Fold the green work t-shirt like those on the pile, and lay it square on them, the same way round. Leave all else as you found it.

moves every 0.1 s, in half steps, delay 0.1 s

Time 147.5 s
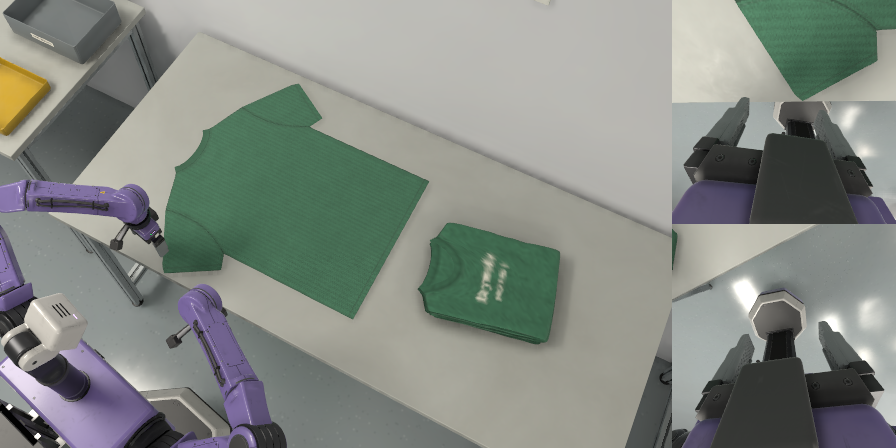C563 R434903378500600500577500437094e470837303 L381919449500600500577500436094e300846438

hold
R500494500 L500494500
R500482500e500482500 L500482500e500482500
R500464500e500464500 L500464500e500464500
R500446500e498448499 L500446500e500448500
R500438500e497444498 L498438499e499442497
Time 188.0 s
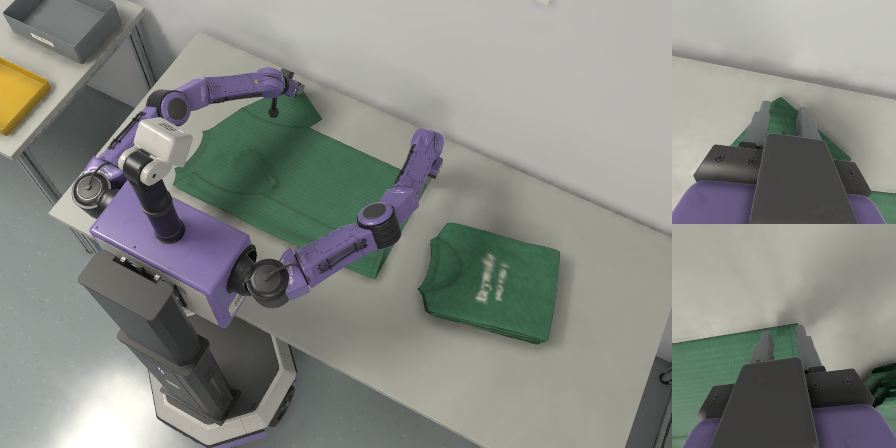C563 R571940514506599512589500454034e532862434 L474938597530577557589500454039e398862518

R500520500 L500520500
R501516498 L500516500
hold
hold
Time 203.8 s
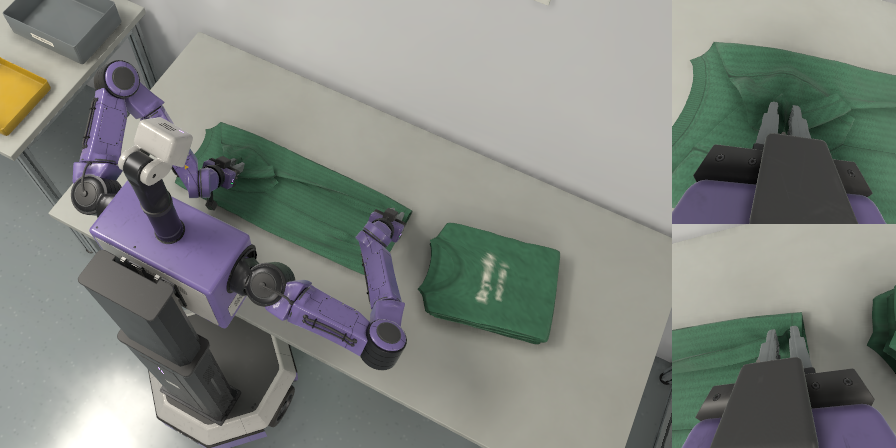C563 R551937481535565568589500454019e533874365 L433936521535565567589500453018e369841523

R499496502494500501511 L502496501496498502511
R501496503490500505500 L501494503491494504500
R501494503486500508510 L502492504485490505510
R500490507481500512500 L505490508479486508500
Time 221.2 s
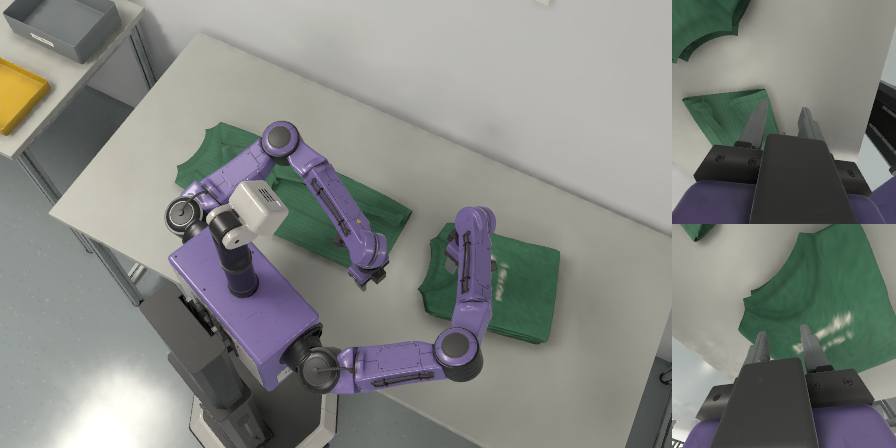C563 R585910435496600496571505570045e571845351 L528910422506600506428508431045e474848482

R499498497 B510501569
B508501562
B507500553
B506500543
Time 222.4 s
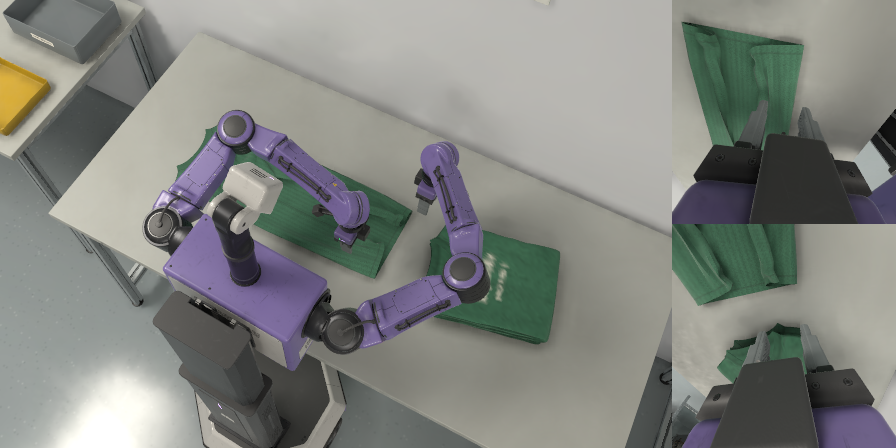C563 R569910475498600495550505586045e578845394 L518910446504600507450509414045e447848490

hold
hold
R495508504 L508508495
R488518511 L515518491
R484530518 L524530484
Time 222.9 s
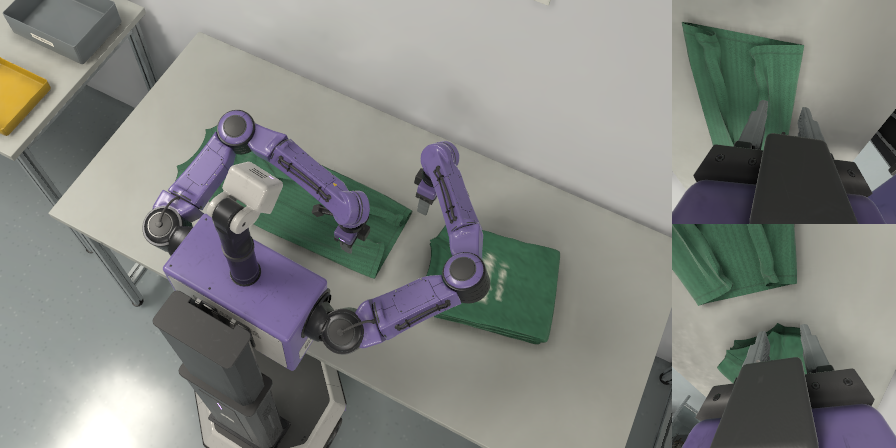C563 R569910475498600495550505586045e578845394 L518910446504600507450509414045e447848490

R479536522500498500500 L532536480500498500500
R477542526 L538542477
R473548528499496502500 L540548473e539536475
R473552528 L539552475498498499500
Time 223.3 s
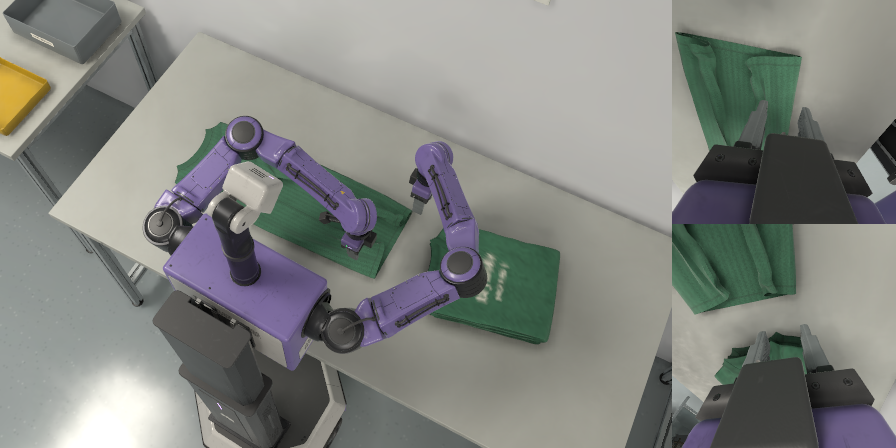C563 R565916478497600495549505587045e577847399 L523916443504600507451508413045e452851487

R474554526 L538556477497498501500
R476556523500498500500 L534556479
R479556518500498500500e493528526 L528556482500498500500
R484554514e495530523 L520556487
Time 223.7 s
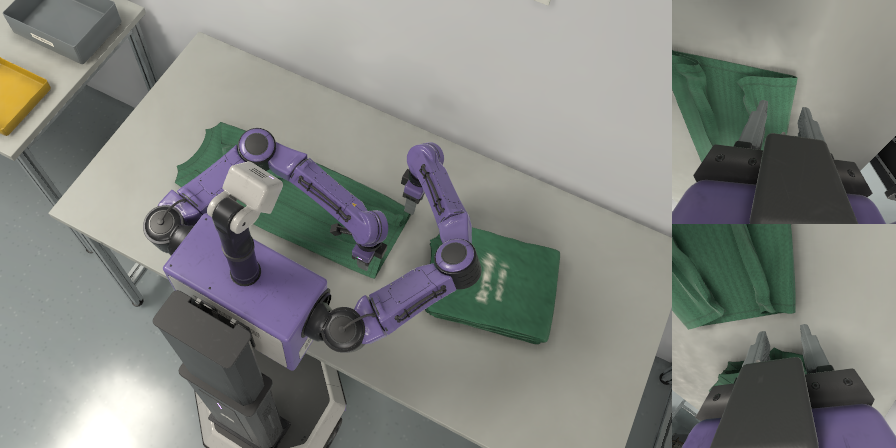C563 R561925483497600494548507587045e575850405 L529925439503600506452507413045e459857482

R489552510500498500500e497530517 L511554493498498499500e511536493
R494550506 L505550496e507538497
R494548501 L503546499
R494542501 L502542501
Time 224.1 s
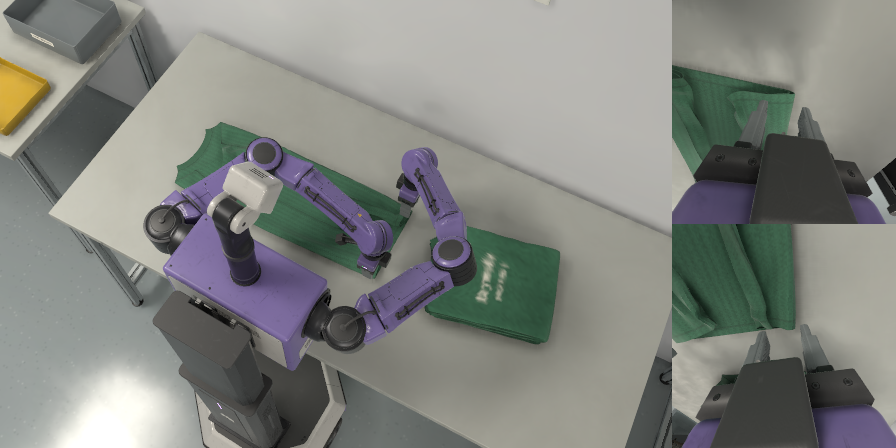C563 R559934485497600494547507588045e574855409 L532934438503600506453507412045e462863480

R496538500 L502540501
R498532499 L502534501
R498528499 L502528501
R498524499 L502522501
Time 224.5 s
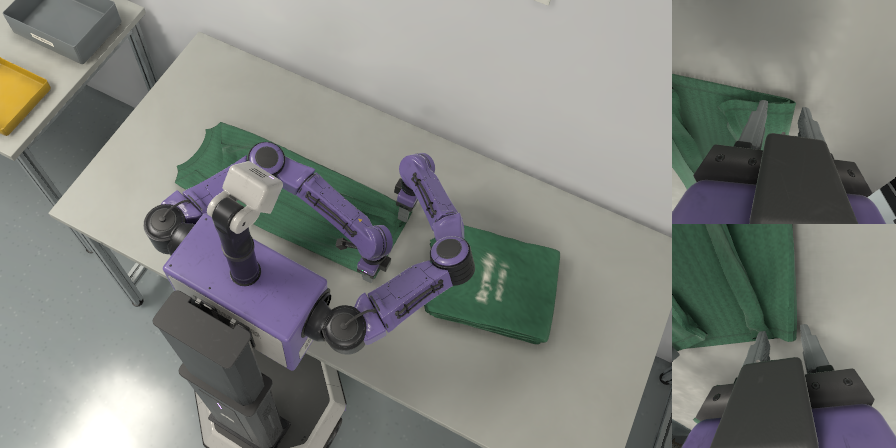C563 R558941485497600494547507588045e573858410 L532941438503600506453507412045e462867479

R498518499 L502516501
L499512502
hold
hold
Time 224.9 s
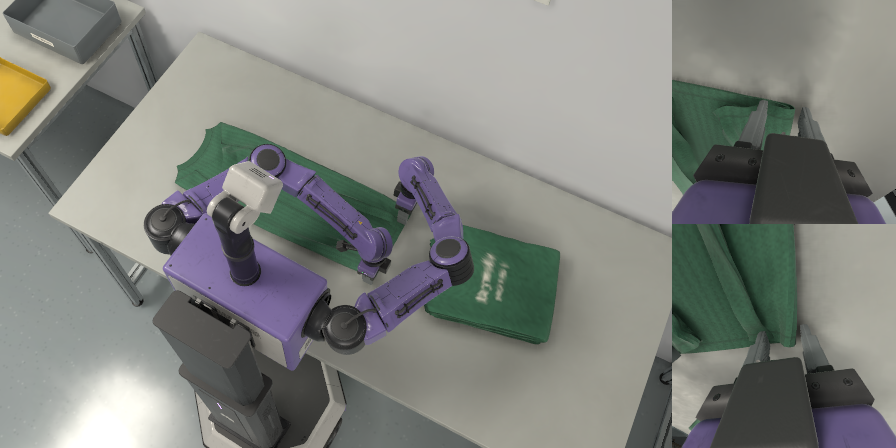C563 R558944484497600494547507588045e573859410 L533944438503600506453507412045e463868479

hold
R500504500
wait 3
R498504496500500500492 L502502504500500500492
R497504493500500500486 L503502507500500500486
R495504492 L505502508
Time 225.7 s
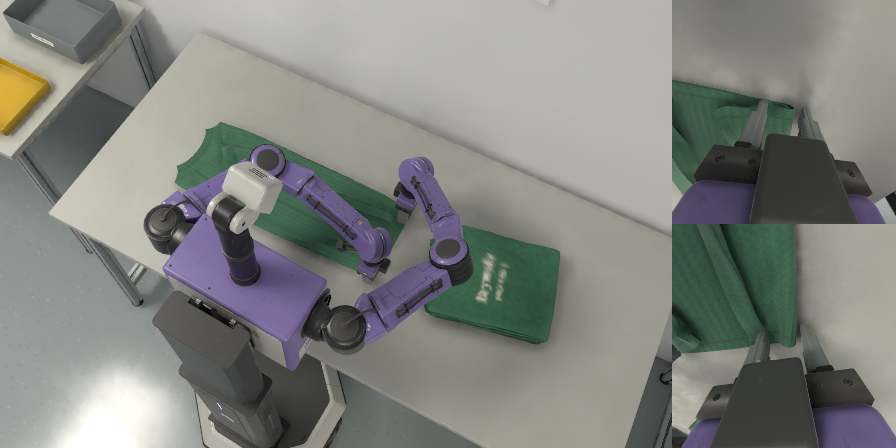C563 R558944484497600494547507588041e573860410 L533944438503600506453507412038e463868479

R495504492500500500493 L505502508500500500493e499508502
R495504492 L505502508
R497504493500500500494 L505502508500500500494
R498504492 L504502509
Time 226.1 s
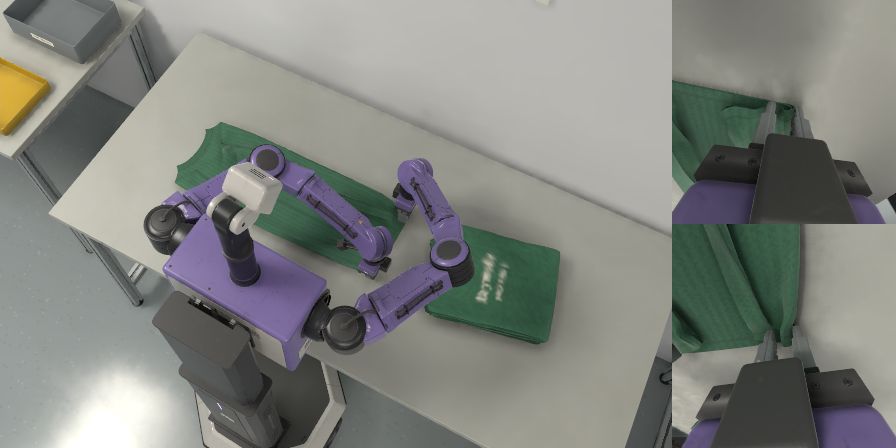C563 R557944483497600494547507588025e574860409 L533944439504600506453507412024e462869479

R498504492500500500493 L504502509499500502493
R498504492 L504502509
R498506492500500500495 L505504508499500502495
R498506492 L505504508
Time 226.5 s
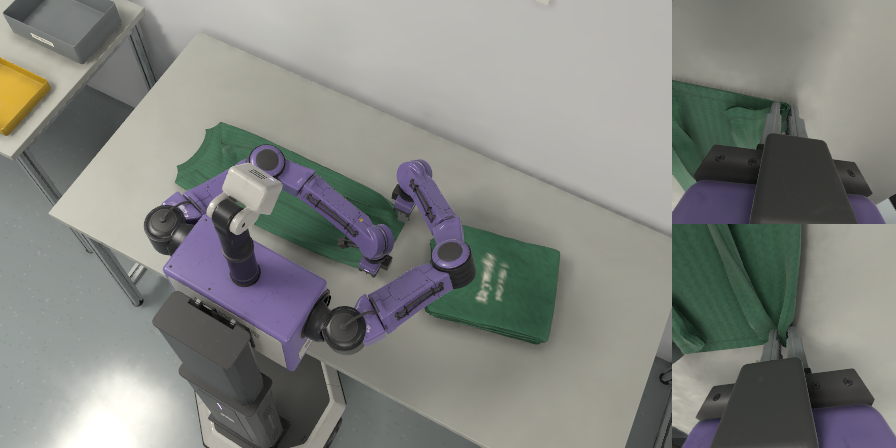C563 R556944482497600494547507588013e574859408 L534944440503600506453507412013e462869479

R496506491 L503504507
L503504507
R499506494 L503504507
hold
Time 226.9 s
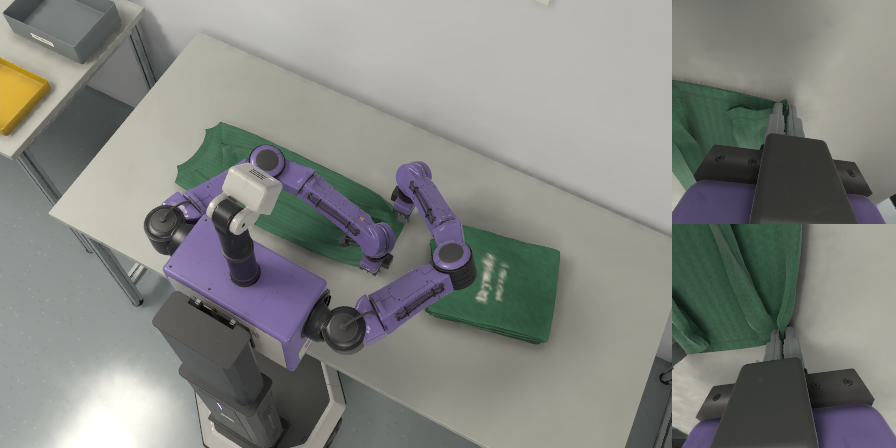C563 R556944481497600495547506588007e575859407 L534944441503600506453507412007e462869479

R499504497
hold
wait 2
R501496498498500499500 L502494501499500497500
R504484498497500498500 L504482500
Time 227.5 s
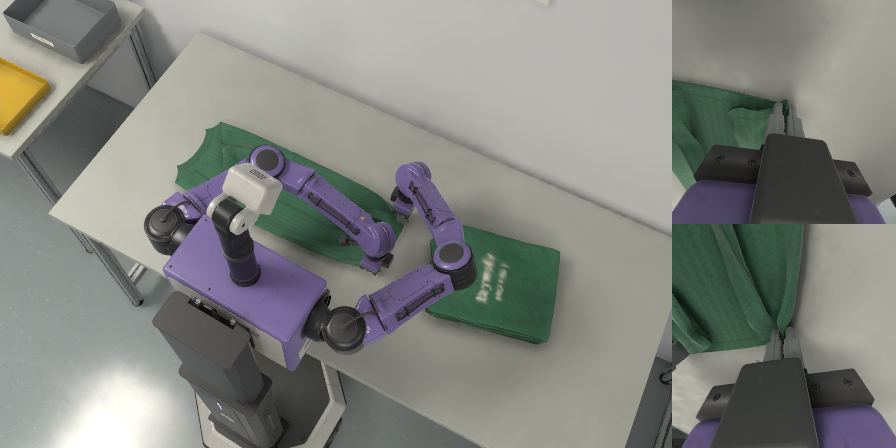C563 R556944481497600494547506588007e575859407 L535944442503600506453507412007e462869479

R504472498498500496500 L506470499498500496500
R504460498496500495495 L507460497498500496495e493486507
R504450498497500493500e499478497 L506450494497500493500e491482506
R507442497495500492500 L508444495497500493500e493476507
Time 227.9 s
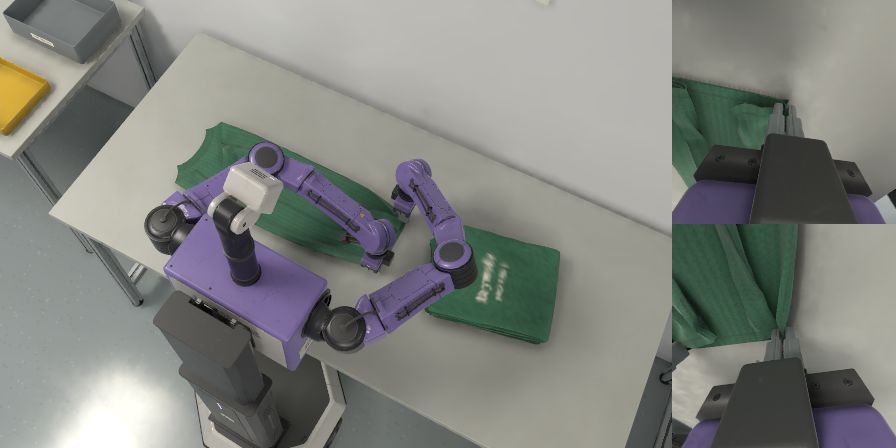C563 R556940480498600493547507588004e575856407 L535940442505600505453507412004e462867480

R509438496495500492500 L510438495496498491500e493472507
R511434493495500490500 L514432492495500490500e489474510
R515428491494500487500 L518426490491500487500e489474510
R519424488491500485500 L519424488492500486500e490476508
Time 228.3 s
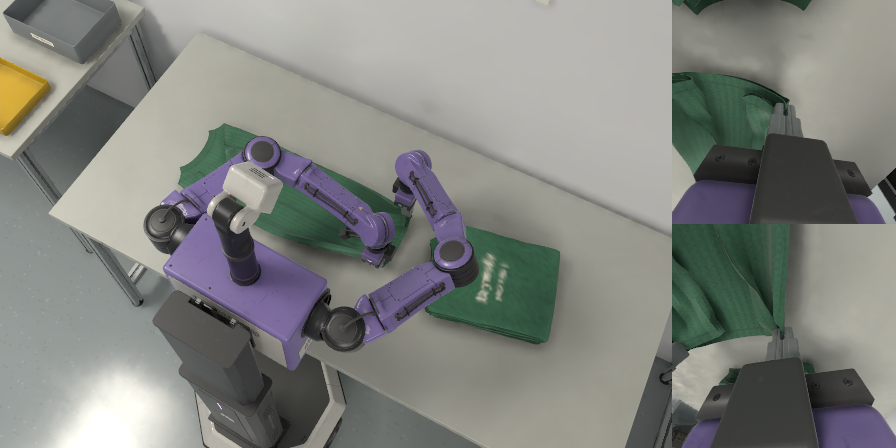C563 R558930480503600491547507588004e574851406 L537930441510599503454507412004e460863482

R525420487491500485500 L522422488491500485500
R526418485491500485500 L524420484491500485500
R526418485491500485500 L526418485491500485500
R526418485489500484500 L526416485492500483500e494476501
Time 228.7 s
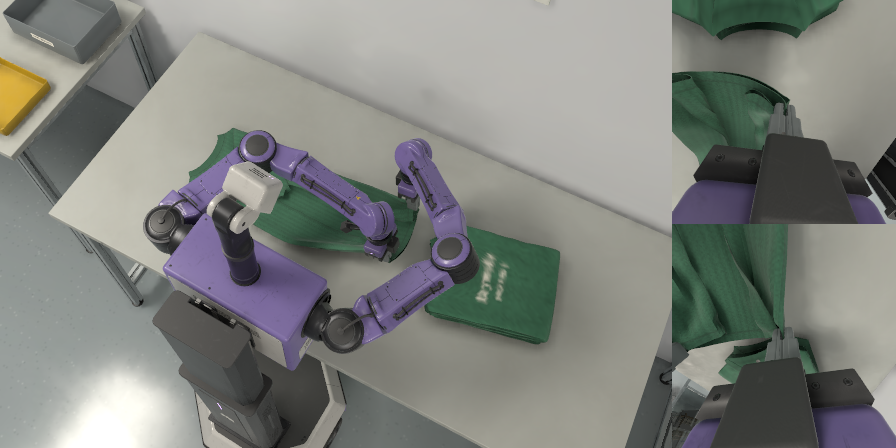C563 R561917478511598486548506588004e573844405 L541917439518598498454507411004e459858483

R525418487489500484500 L525418487492500483500e494480501
R521418489491500485500 L521420489491500485500e494480501
R518422490491500485500 L520422491491500485500e494480501
R518426490492500486500 L518426490492500486500e496480500
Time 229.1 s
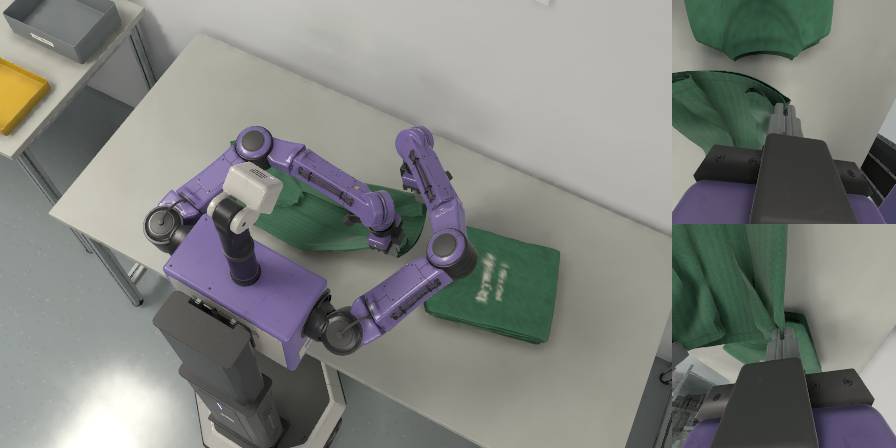C563 R566903476520596481548507587004e569836404 L545903436527596493454507411004e458854483

R515432491492500486500 L516432489492500486500e494484501
R515436491494500487500 L515438491494500487500e496484500
R514444492493502489500 L514442492493500489500e496486500
R511450493495500490500 L511448493495500490500e496488500
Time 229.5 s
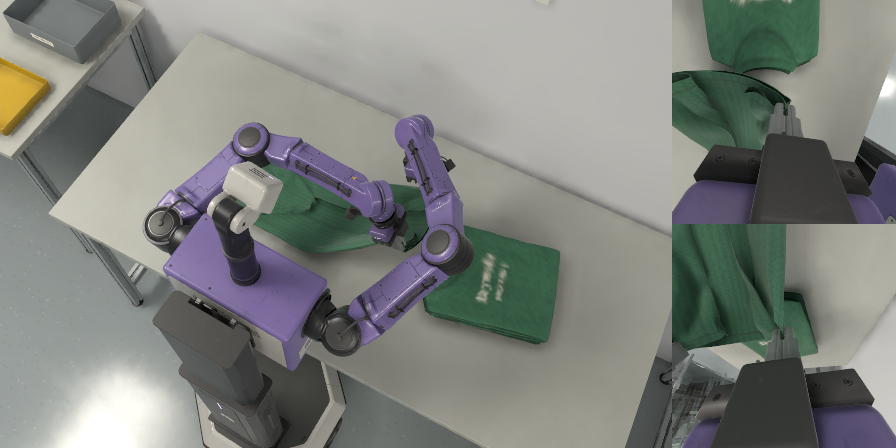C563 R568891474528593477549507587004e566830404 L548891435535593489455506411004e457851483

R510458495495500492500 L510456495495500492500e496490500
R508464495497500493500 L508466495497500493500e498492499
L504478498
R501488498498500496500 L501490498
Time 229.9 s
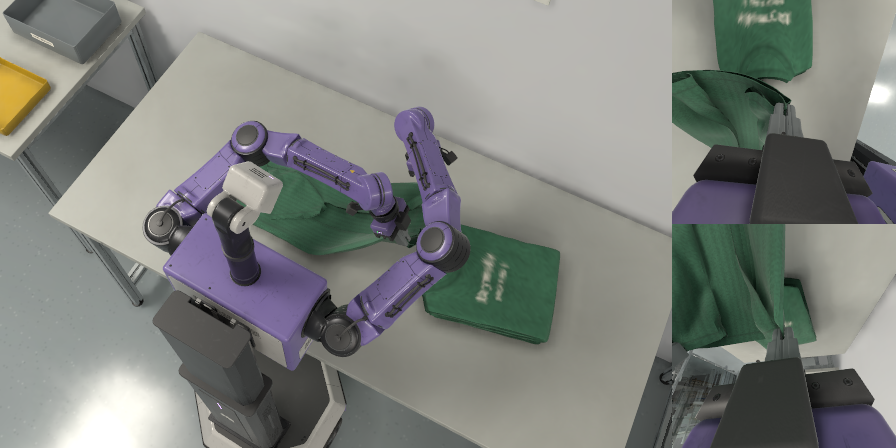C563 R570883473533591475549506587004e563826404 L550883434540591487455506411004e456849483

hold
hold
hold
R500500500
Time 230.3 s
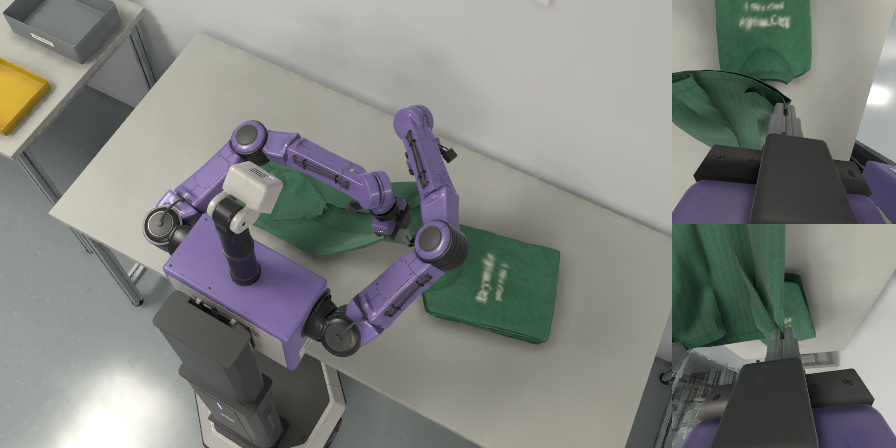C563 R571882473534590474549507587004e562825404 L550882434540590486455506411004e456849483

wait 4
R490496505 L490496505
R479494511 L479494511
R465490518 L465490518
R456488522 L457488523
R448484526e470494529 L448484526e457498534
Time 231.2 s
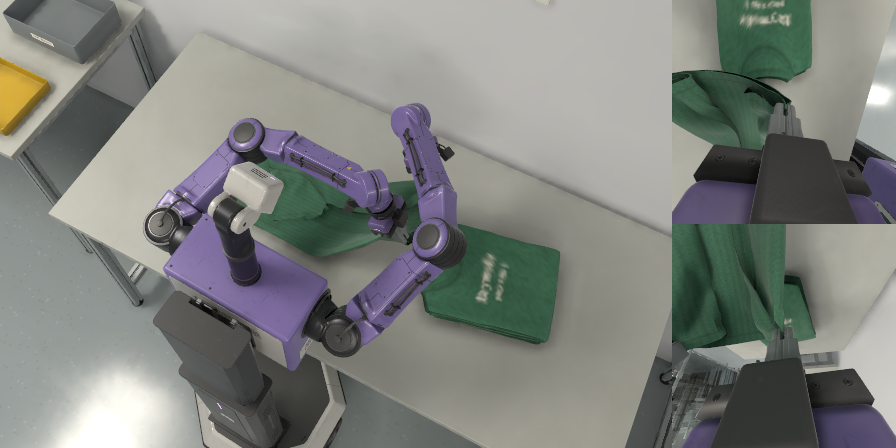C563 R568881474534590474549507587004e560824406 L547881435541590486455507411004e454848485

R443482530 L441482529e454498535
R436482535 L435482532e445498539
R430480536 L430482536e438494539
R423478539 L425480540e431494539
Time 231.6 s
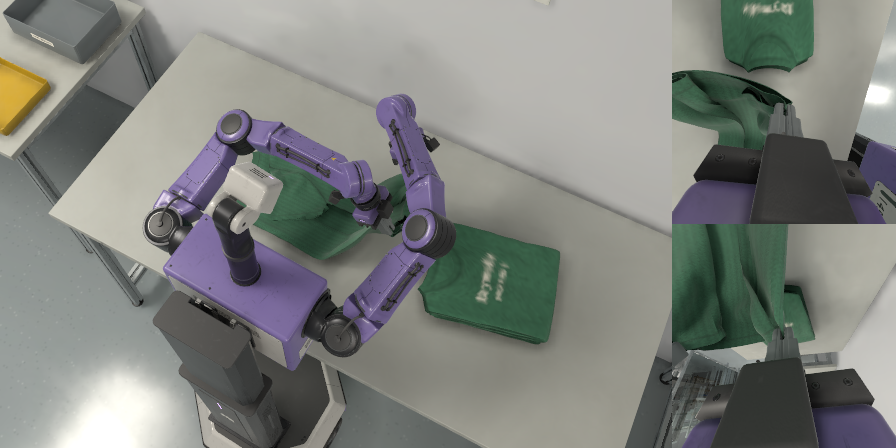C563 R559878479534590474549507587004e555823411 L538878440541590486455507411004e446847491

R420476542 L419476543e423496539
R415474546 L415474546e418496536
R412474546 L412472546e415500534
R412476546 L414474547
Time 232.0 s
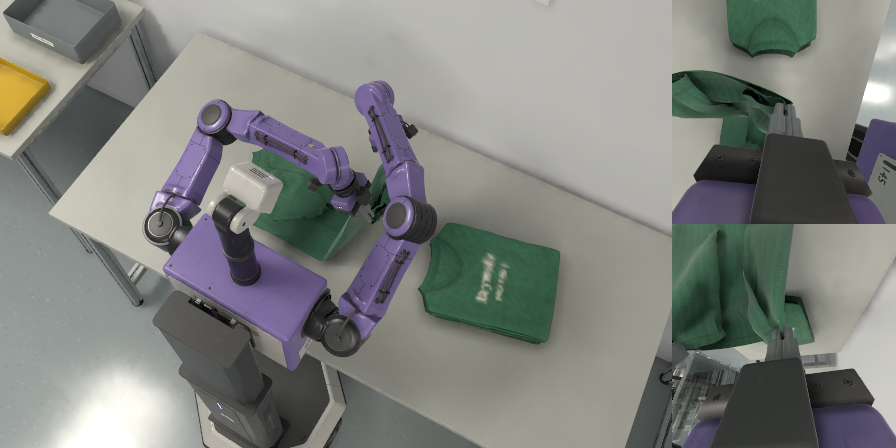C563 R546874486534590474549507587004e544822418 L525875447541590486455507411004e433847497

R415480546 L414480547
R419490543 L419492543
R425504540 L422504541e417518519
R432520537 L430520536e424528516
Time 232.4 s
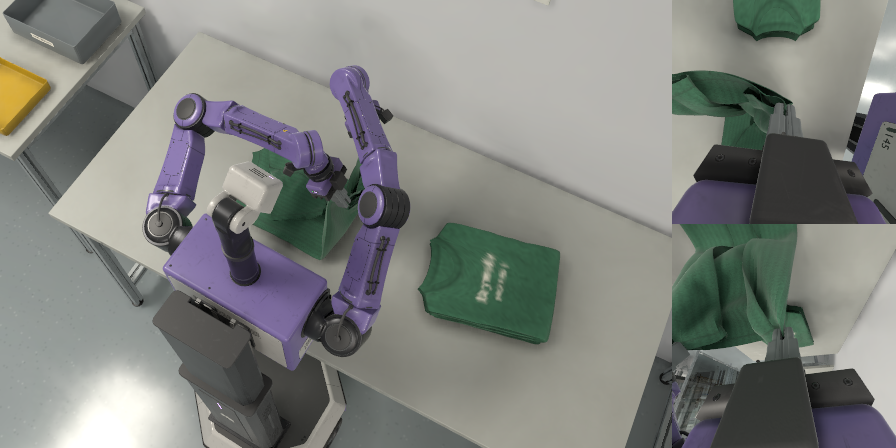C563 R531871494534590474549507587004e531823426 L510871455541590486456507411004e418847502

R438534534 L436534535e428538514
R443546530 L443546530
R450552527 L449552529
R455554523 L456554525
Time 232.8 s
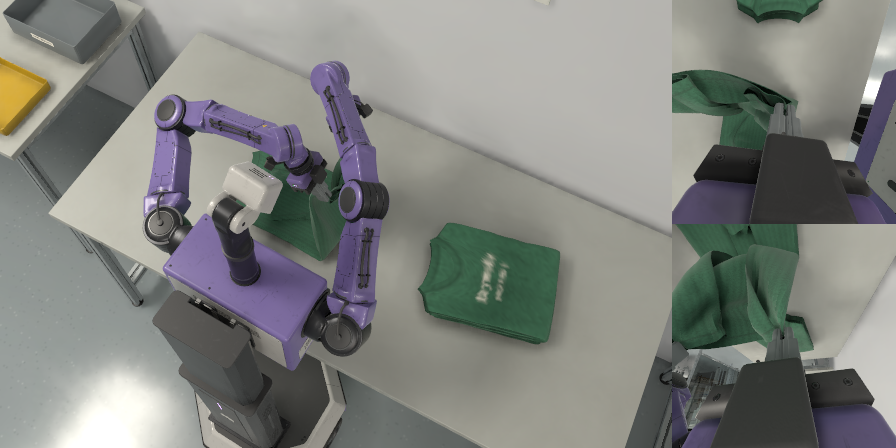C563 R520876500534590474549507587004e521829433 L499876461541590486455507411004e406852504

R461554521 L461554521
R469548516e487538520 L469550516
R477542514e497536517 L475542513
R486528508e503526511 L486526508
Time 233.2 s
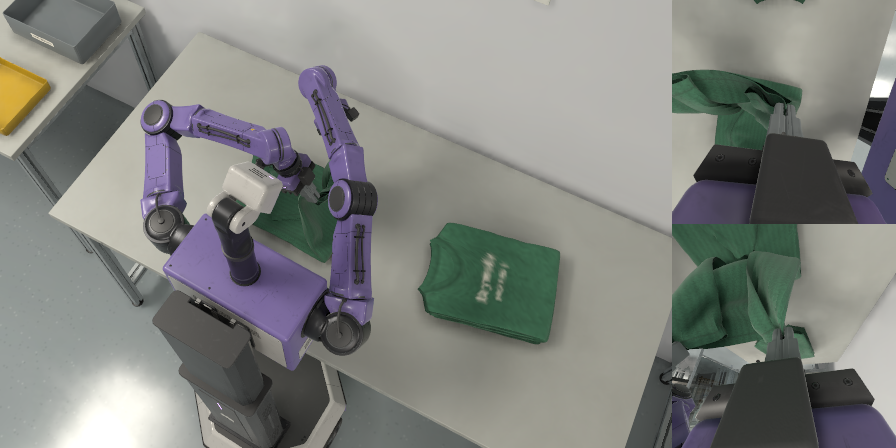C563 R513885503534590474549507587004e516836437 L492885464541590486455507411004e396858504

hold
hold
hold
hold
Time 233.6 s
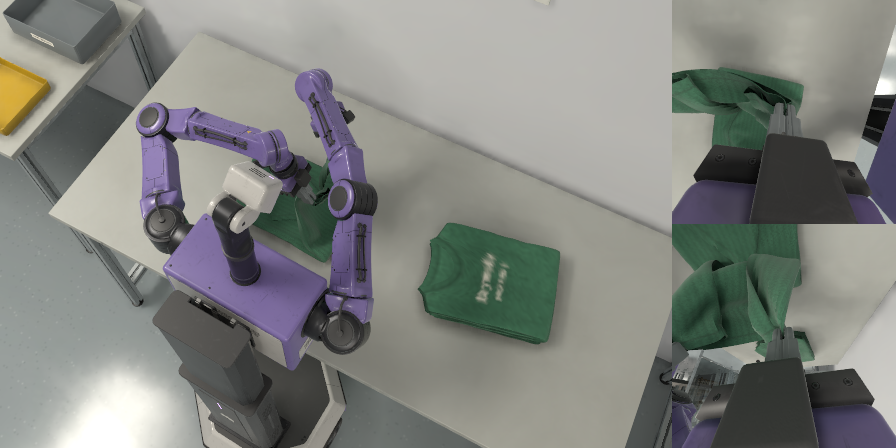C563 R511888504534590474549506587004e516839438 L490888465540590486455506411004e393861504

hold
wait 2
R501500498500502500500 L501500498 B500500501
B500500502
R503500499 B500500504
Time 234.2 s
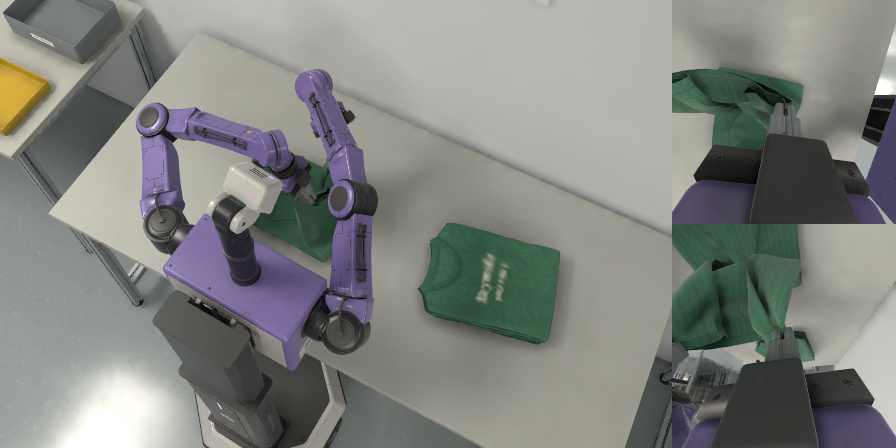C563 R511888504534590474550506587004e516839438 L490888465540590486455507411004e393861504

R506498499 L503500499 B500500506
R507498497 L504500498 B500500507
R509498496500502500500 L507500497500502500500 B499500508
R510500495 L509500496500504500500 B499500509
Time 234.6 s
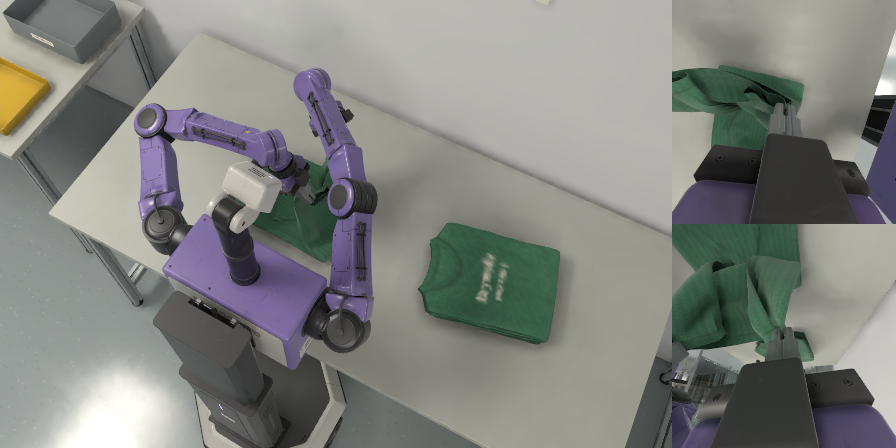C563 R510888505534590474549506587004e516839439 L489888466541590487457506410004e392860503

R514500492500504500500 L510498495e514508504 B499500511
R517500492500504500500 L510500495500504500500 B500500512
R521500492500506500500 L513500494500504500500 B500500514
R522500490500506500500 L516500493500506500500 B500500515
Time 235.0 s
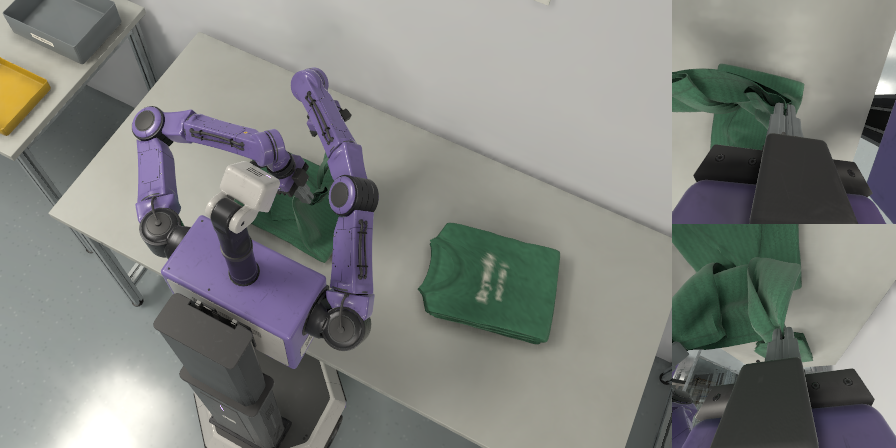C563 R508888505535590475548506588004e517838440 L488888466541591487457506410004e391861502

R526500488500506500500 L519498493500506500500 B499500516
R527498486500508500500 L519498493500506500500 B499500517
R531498484500508500500 L521498489500506500500 B499500518
R533500485500508500500 L522500490500508500500 B499500519
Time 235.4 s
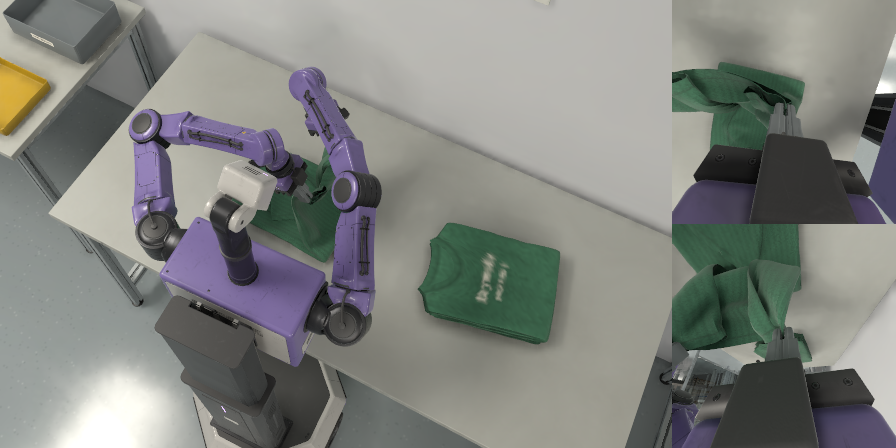C563 R507888506535590475547506588004e518835441 L488888466541591488458506409004e389861500

R537500486500508500500 L524500492498508499500 B499500520
R538500484500510500500 L525500490498510499500 B499500521
R539498482500510500500 L528500489500508500500 B499500522
R541500481500510500500e542488486 L529500488501510498500 B499500522
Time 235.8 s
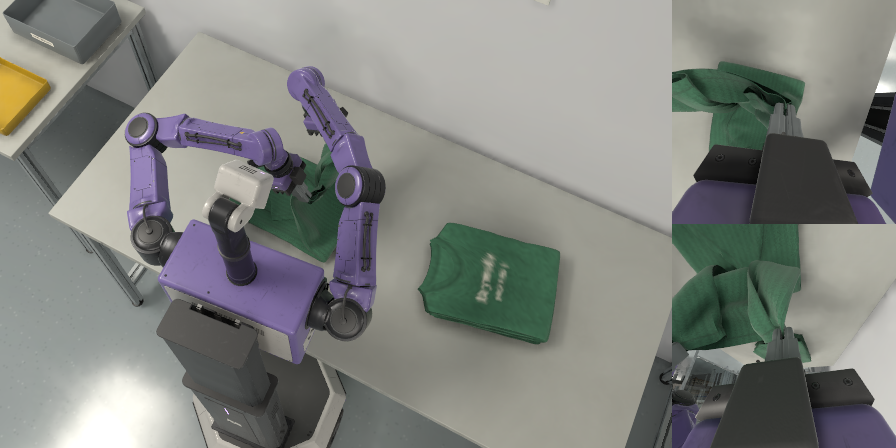C563 R506888507535590475546506588004e520833443 L487888467541590487459506409004e387861497

R543500480500510500500 L529500488501510498500 B499500523
R546498479500510500500 L531500489500510500500e535506505 B499500524
R548498480500512500500 L532500487500510500500e539508506 B499500525
R548498480500512500500 L532498487500510500500 B499500525
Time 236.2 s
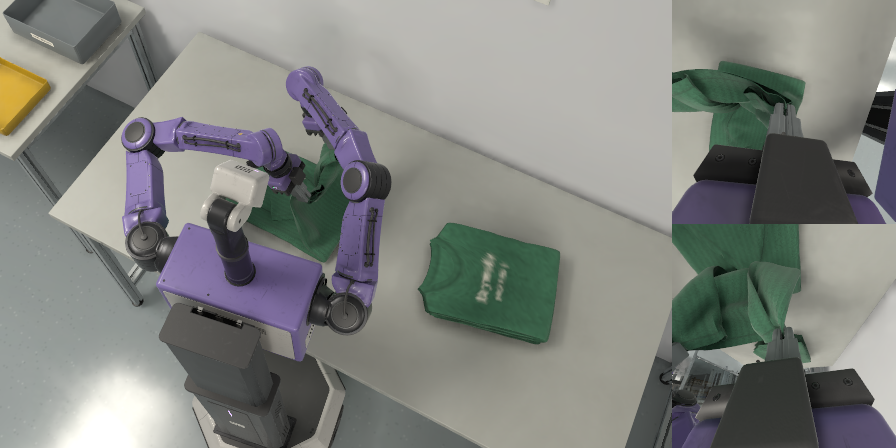C563 R506888507535590476546506589004e523830445 L487888467541590488460506409004e386861493

R549500479500512500500 L533498485500512500500 B499500526
R550500477500512500500 L535500486500512500500 B499500526
R551500475500512500500 L535500486500512500500 B499500526
R553500476500512500500 L535500486501512498500 B498500526
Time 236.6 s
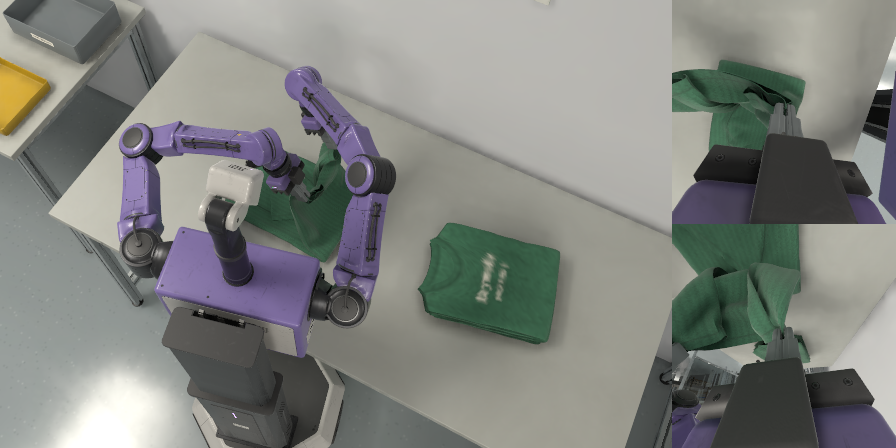C563 R505888507535591476545506589004e526828447 L486888467541591488460506409004e385862489

R554498477498512499500e545492481 L536498485501512498500 B498500527
R553498476500514500500 L536500485500512500500 B499500527
R554498475500514500500 L537498486500512500500e545508504 B499500527
R554500477500514500500 L538500488498512499500e540508504 B499500526
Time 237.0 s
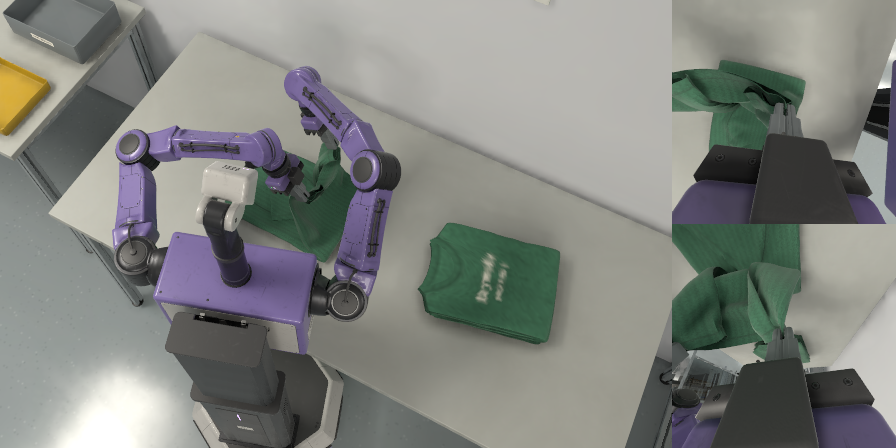C563 R505888507535590476545506589004e529826449 L486888467541591489460507408004e383861484

R557500477498512499500 L537500486500512500500e543504503 B499500526
R555500476498512499500 L537500483500512500500e538502503 B499500526
R553500476500512500500 L537500483500514500500 B499500526
R553500476500514500500 L536500485500512500500 B499500525
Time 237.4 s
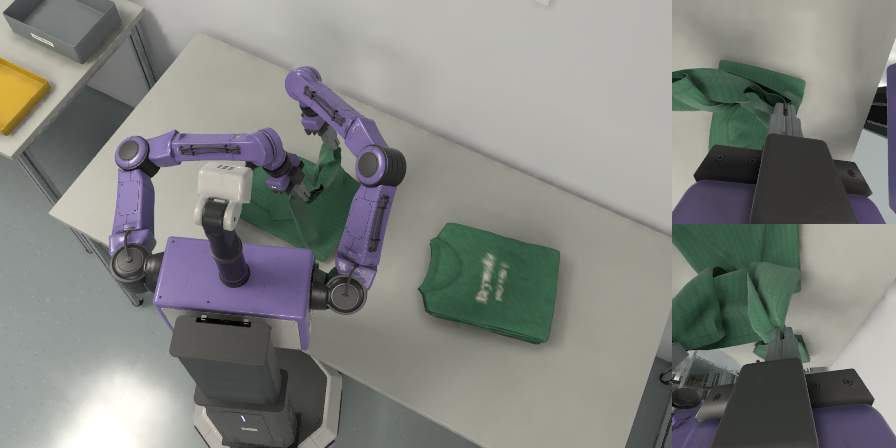C563 R505888507535590476545506589004e531824451 L486888467541591488460506408004e383862480

R553498476500514500500 L535498486501512498500 B499500525
R553498476500512500500 L535500486501512498500 B499500524
R550500477500512500500 L535500486501512498500 B499500523
R550500477498512499500 L535500486500512500500e541506502 B499500522
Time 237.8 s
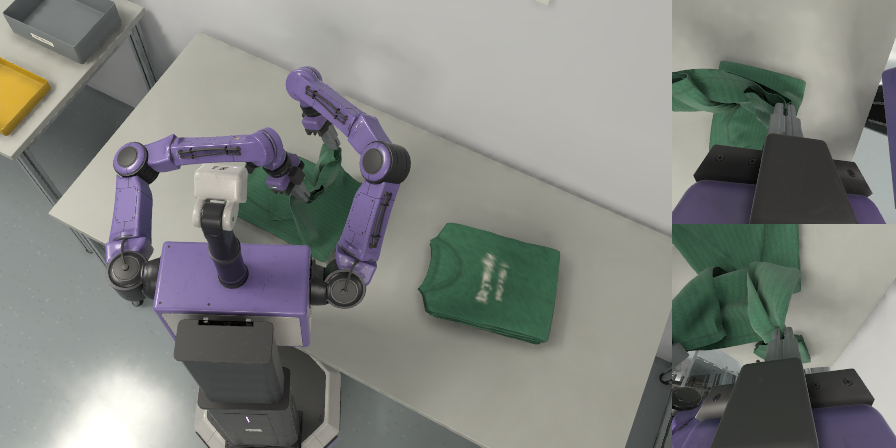C563 R505888507535591476546506589004e534822453 L486888467541590488460507409004e383862475

R549500479498512499500 L535500486500510500500 B499500522
R548498480500512500500e541498481 L532500487500510500500 B499500522
R545500481500510500500e541502481 L529500488500510500500 B499500521
R543500480500510500500 L529498488500510500500 B499500519
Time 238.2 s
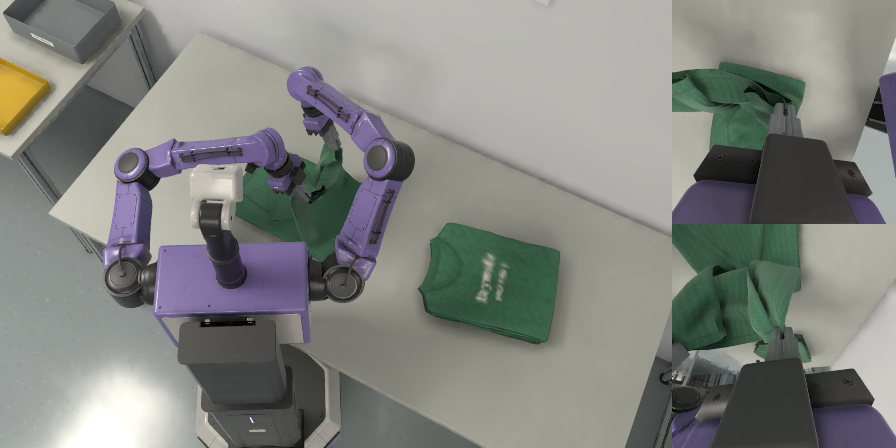C563 R506888507535591476546506588004e536821454 L487888467541590488459507409004e384862471

R543500480498510499500 L529498488500510500500 B499500518
R541498481500510500500 L529500488500510500500 B499500517
R539500482500510500500 L526500488500510500500 B499500516
R534498484500508500500 L524500489500508500500 B499500514
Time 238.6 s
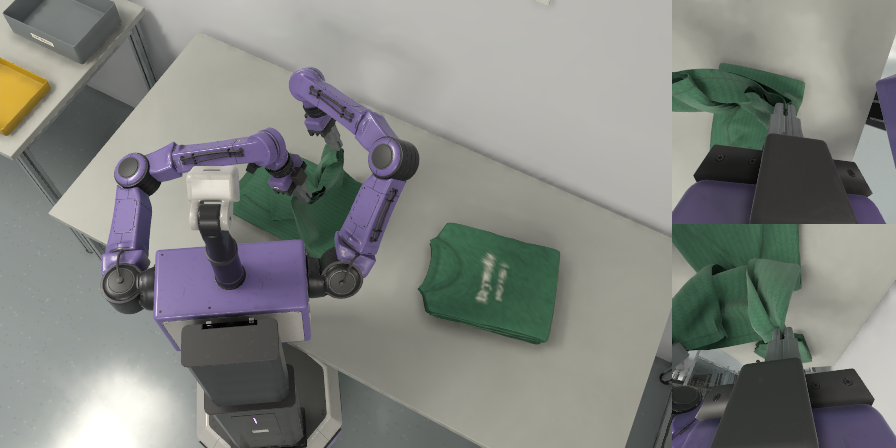C563 R507888506535590475547506588004e538821455 L488888467541591488458506409004e385862467

R534500484500508500500 L522500490500508500500 B499500513
R531500484498508499500 L521500489500506500500 B500500512
R527500486500508500500 L520500491500506500500 B500500511
R525500490 L517500492500506500500 B500500510
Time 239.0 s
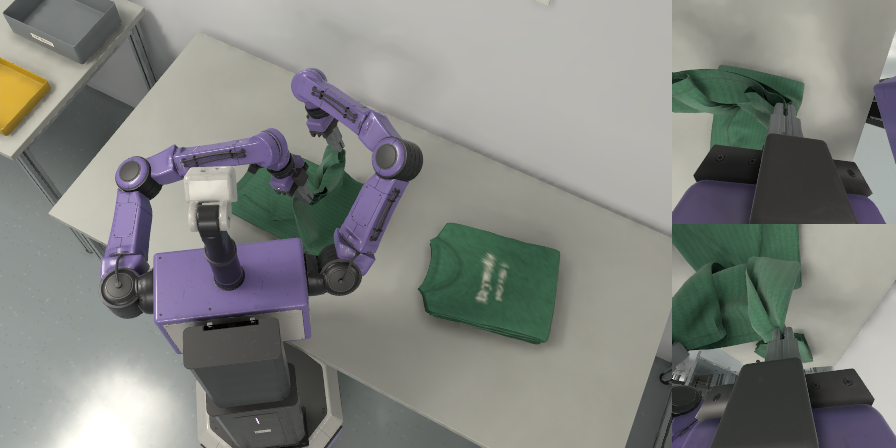C563 R508888505534590475548506588004e540821455 L489888466540591487458506410004e386862465

R522498490500506500500 L516500493500506500500 B499500509
R521498489 L513498494e514506500 B499500507
R519498488498504499500 L511498493501504498500 B500500505
R517500492500504500500 L510498495 B500500504
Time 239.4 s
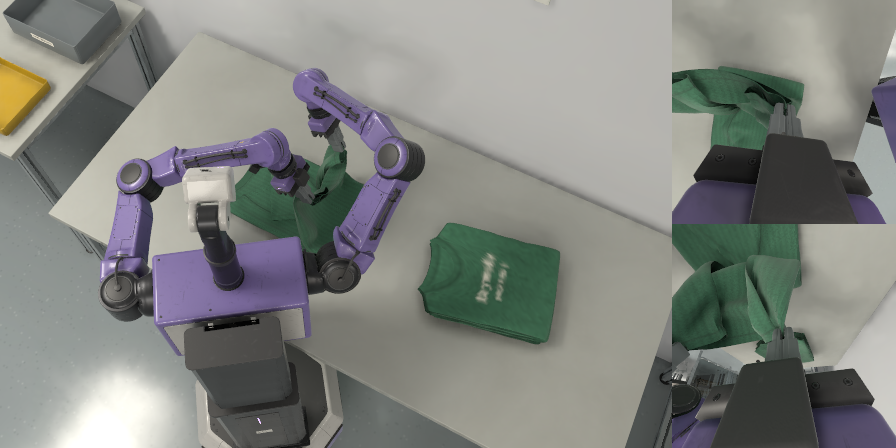C563 R510888505534590474549506587004e542821455 L489888466540591487457506410004e387861463

R513500494 L509500496498504499500
R509500496500504500500e513504499 L507500497
R508500495 L505500496
R508500495 L505500496500502500500
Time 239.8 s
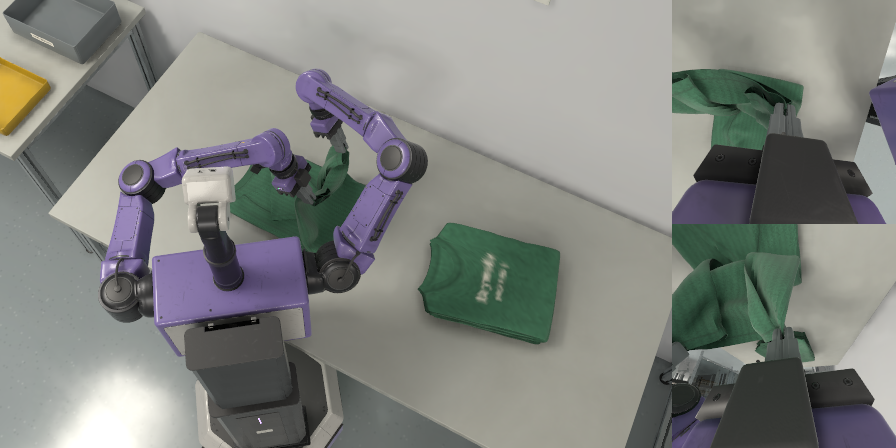C563 R511888504534590474550506587004e543822454 L490888465541590486456506411004e388862462

hold
hold
hold
hold
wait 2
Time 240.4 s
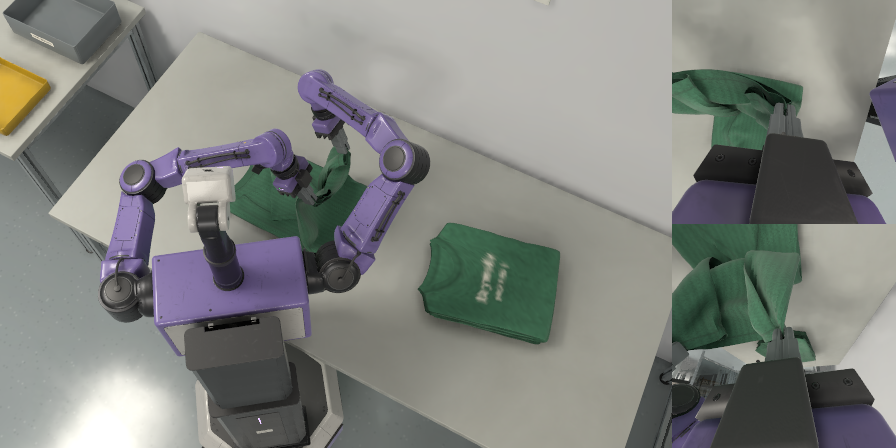C563 R512888504534590474550507586004e544822453 L491888465541590486455506411004e389862462

hold
R491508504498500499500 L492508505498500499500
R483516508499500497500 L484516507499500497500
R473524514499500494500 L474524512498498496500
R465530518497498493500 L466530516497498493500
R457536520495498492500 L459538519495498492500
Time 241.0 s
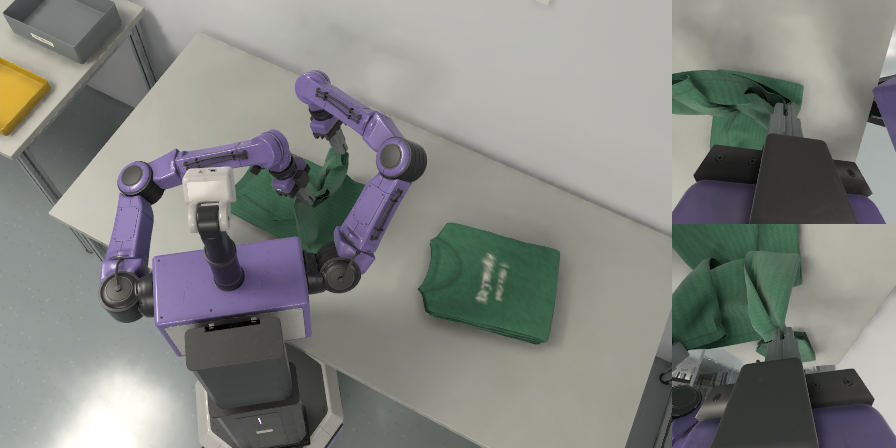C563 R510890505535590473550506586004e542822456 L489890466542590485455506411004e386864462

R453542522496498491500 L456544522494498491500e447556495
R449550525496498491500 L452550524494498491500
R445554527496498491500 L448552526495498490500
R441558529495498490500e425536552 L445558527495498490500
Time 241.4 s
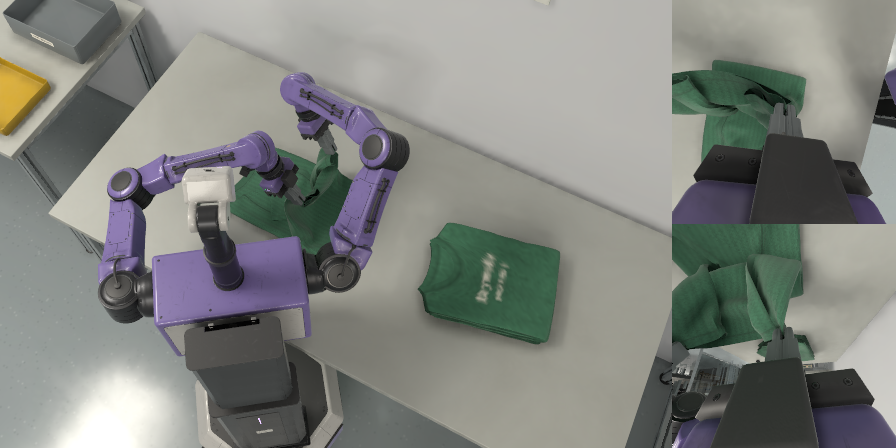C563 R502897509540587471550506587004e532824463 L482897469546587483456506410004e377872462

R440560531496498488500e420544552 L444560529495498490500
R440564531494498487500 L441564529493498489500
R441566529494498487500 L440566531493498489500e443568467
R441568529494500487500 L441568529492500486500
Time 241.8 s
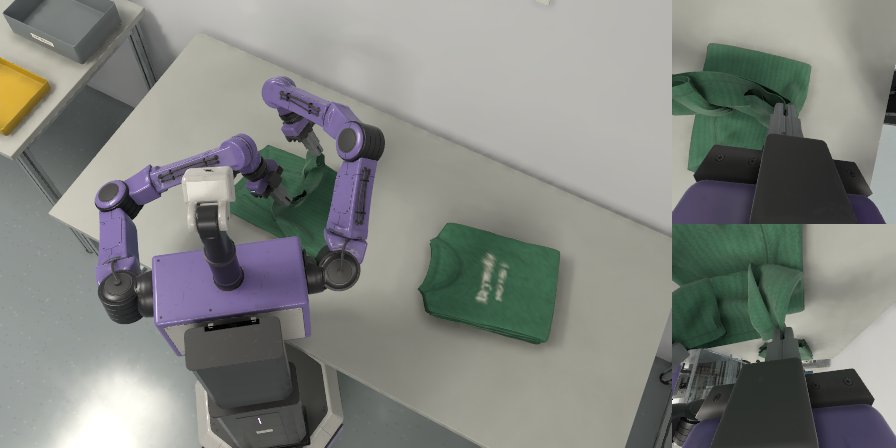C563 R493907514546583468549506587004e518831472 L473907474552583481458506410004e367882458

R443568528494500487500 L444568529492500486500
R445566527494500487500 L445566527494500487500
R448564526496500488500 L447562528493498489500
R451558526497500489500 L448556526495498490500e468542464
